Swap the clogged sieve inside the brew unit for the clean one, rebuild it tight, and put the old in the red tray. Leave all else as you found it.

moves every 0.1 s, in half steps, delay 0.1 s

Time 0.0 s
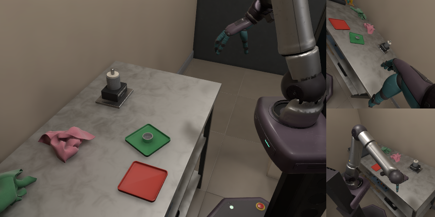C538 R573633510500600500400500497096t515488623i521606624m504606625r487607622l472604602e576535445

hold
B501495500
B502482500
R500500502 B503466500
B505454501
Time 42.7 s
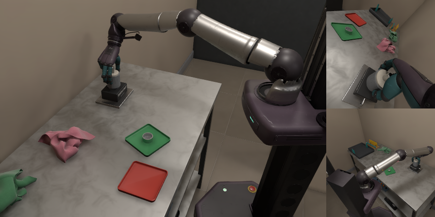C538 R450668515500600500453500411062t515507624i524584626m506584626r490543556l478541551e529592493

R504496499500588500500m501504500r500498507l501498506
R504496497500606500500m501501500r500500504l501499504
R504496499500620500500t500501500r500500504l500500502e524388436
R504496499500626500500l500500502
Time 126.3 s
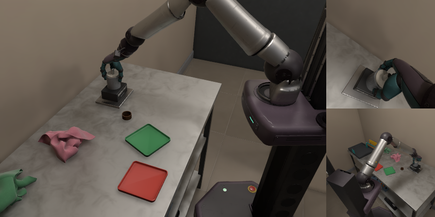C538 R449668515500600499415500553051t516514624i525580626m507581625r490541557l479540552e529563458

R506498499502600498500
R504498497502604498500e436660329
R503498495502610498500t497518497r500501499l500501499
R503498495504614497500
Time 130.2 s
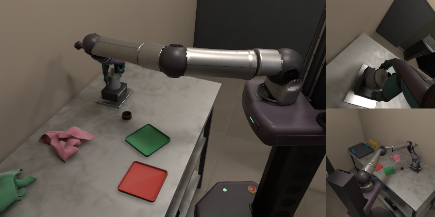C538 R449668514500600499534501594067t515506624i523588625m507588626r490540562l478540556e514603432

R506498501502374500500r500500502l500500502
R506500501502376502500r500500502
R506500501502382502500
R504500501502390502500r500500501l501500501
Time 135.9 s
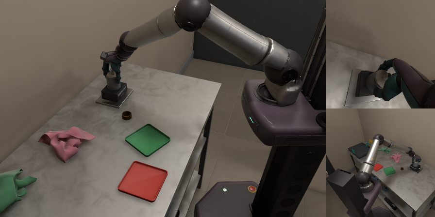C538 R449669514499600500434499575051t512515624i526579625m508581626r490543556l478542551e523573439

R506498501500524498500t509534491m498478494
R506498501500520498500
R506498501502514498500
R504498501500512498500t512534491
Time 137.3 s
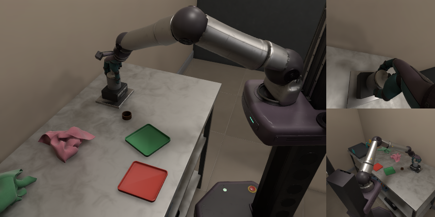C538 R449668515499600500443499582053t512513624i525580626m507582626r490543556l478542551e521577435

Rt501490500i499509500m500508500r500499502l500499501
Rt502490500i499510500m499509500r500498503l500498503
Rt503495500i499505500m499504499r500497505l501498506
Rt502500500i499500500m499499499r500499506l501499503
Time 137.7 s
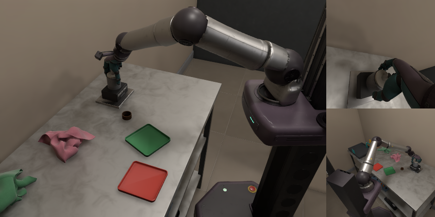C538 R449668514499600500444499583072t513503624i524590626m507591626r490542558l478541553e521577434

Rr500499505
Rt501502500i500499500r500500504l500500502
hold
Rr500500502
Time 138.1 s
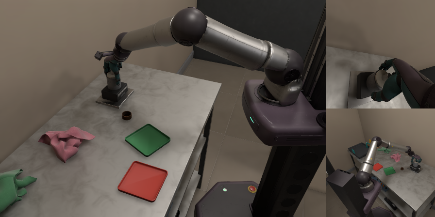C538 R449668514499600500444499583068t515505624i524588626m506588625r490540565l478540557e521577434

R502500502l500500502
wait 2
R502490502l501499501
R502480502
R502466502
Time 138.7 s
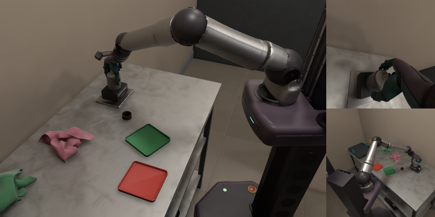C538 R449668515499600500444499583068t515505624i524588626m506588625r490540566l479539559e521577434

R502456500
R502444500
R502436498500498500500
R507426484500490500500
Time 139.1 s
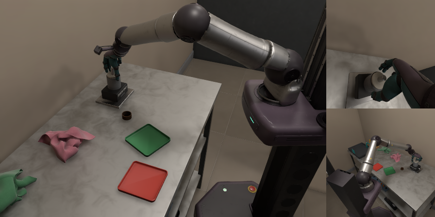C538 R449660515499600500444499583068t515505624i524588626m506588625r490540566l479539560e524573434

R518422466500482500500
R532434437500476500500
R545454410500474500500
R552480392500472500500
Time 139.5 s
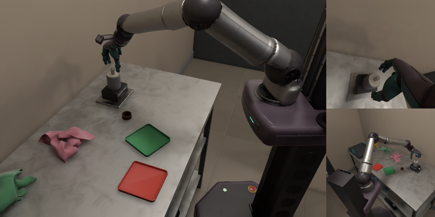C538 R453648508499600500435499576068t515505624i524588626m506588625r490540566l479539560e533560430

R555502385500472498500
R552530394500470498500
R547558405500468498500
R537588428500466498500
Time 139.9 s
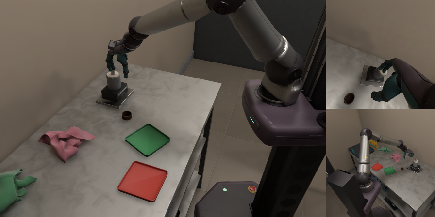C538 R462650489499600501423499564068t515505624i524588626m506588625r490540566l479539560e544550427

R528606446498468500500
R520618466498472500500
R512616479498476500500
R508600488500482500500
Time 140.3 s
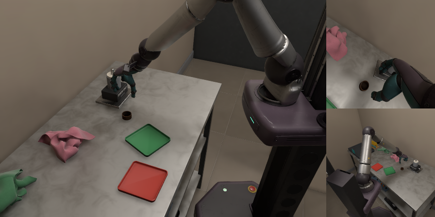C538 R466671479500600501412500547068t515505624i524588626m506588625r490540566l479539560e540550443

R503580493498488500500
R502550498498492502500
R502530500
hold
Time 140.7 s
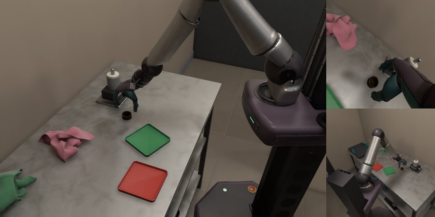C538 R467681478500600500409500542068t515505624i524588626m506588625r490540566l479539560e536555455

R502506500500500500500
hold
hold
hold
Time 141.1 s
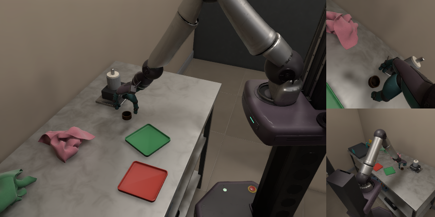C538 R467683478500600500409500542068t515505624i524588626m506588625r490540566l479539560e536555455

R502508502t500505500i500496500m500495500
R502518502
R502532502i500496500m500495500
R502538502t500503500i500499500m500499500
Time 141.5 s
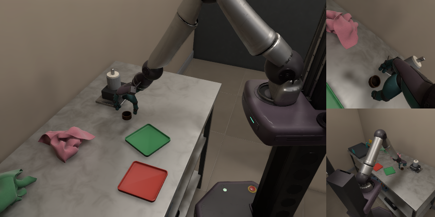C538 R467685479500600500409500542059t515510624i524585626m506584625r490540566l479539560e534557457

R502534500t501512499i499494500m500494499r500500498l500500498e485524525
R502522500t500504500i500498500m500498500r499500500l500500499
R502510500498500500500t500512499i500493499m500493499r500501498l500500498
Rt499495501i500501500m500502501r500500501l500500501
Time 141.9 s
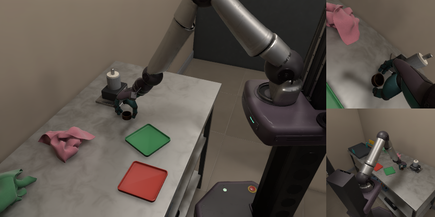C538 R467690479500600500409500542049t516517624i523581626m506580625r490540565l479539558e532560460

Rt500494500
R502500500500500500500
hold
Rt500499500
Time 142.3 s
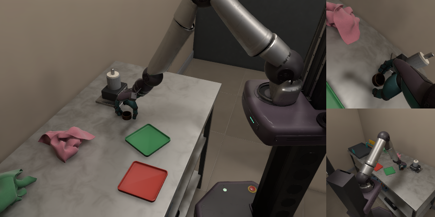C538 R467691478500600500409500542055t515512624i523582626m506582626r490540566l479539559e532560461

hold
hold
Rt500506500i500495500m500495500
hold
Ri500495500m500495500
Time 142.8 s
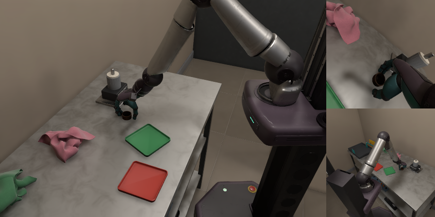C538 R467691478500600500409500542048t515515624i523578626m506578626r490540566l479539559e532560460

Rt500504500i500495500m500494500
Rt500504500i500495500m500494500
Ri500494500m500494500
Rt500504500i500494500m500494500
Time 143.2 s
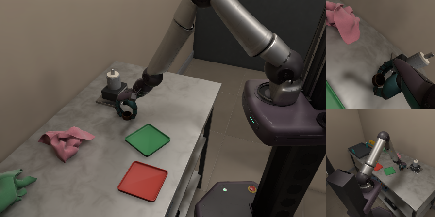C538 R467691478500600500409500542037t515520624i523571626m506571626r490540566l479539559e532560460

Rt500504500i500494500m500497500
R500496502t499500500i500499500
R502494502t500505499i500498499m500497498r500500499l500500499
R502488500t500507499i500498499r500500497l500500498
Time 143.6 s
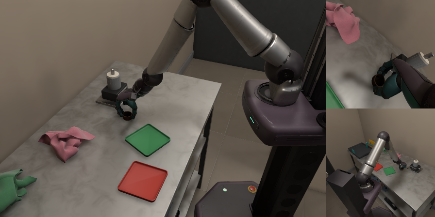C538 R467690479500600500409500542035t515519625i524569625m506569625r490540566l479539559e532560460

R502484500t501508499i500496499m500496499l501500497
R506472487500496500500r500500497
R512452467500488500500r500500497l501501498
R520446435500482500500l500501498
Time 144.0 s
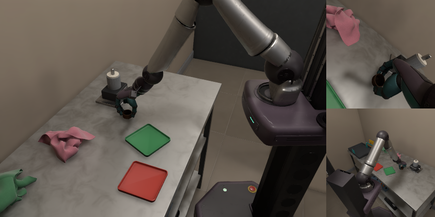C538 R468685475500600500408500538034t515520625i524569625m506569626r490540562l479540556e535557458

R528456403500480500500
R535476379500482500500r500501498l500501498
R538488370500482500500
R539494368500482500500
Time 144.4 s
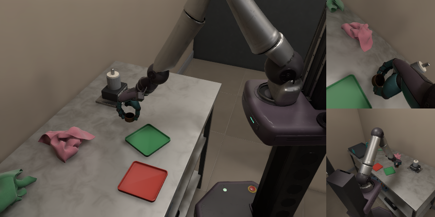C538 R473680455500600500404500528034t515520625i524569625m506569626r490541560l479541554e540550449

R539496368500480500500
R539496368500480500500
R537496368500480500500
R537496368500480500500e521492429
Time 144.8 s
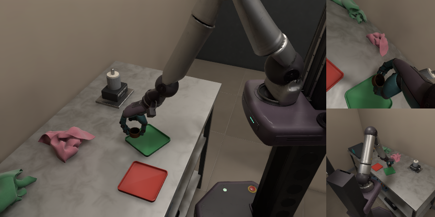C538 R479680435500600500402500518034t515520625i524569625m506569626r490541560l479541553e543548436

R539498368500480500500
R539496368500482500500
R540498370500482498500
R534504383498482500500
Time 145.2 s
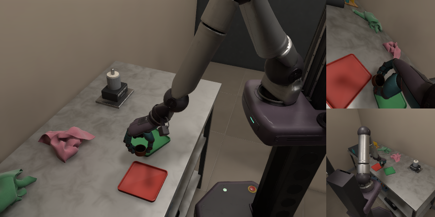C538 R487679409500600500400500505034t515520625i524569625m506569626r490541560l479541553e548547423

R527516409498482500500
R519524441498486500500
R509524472
R504516489
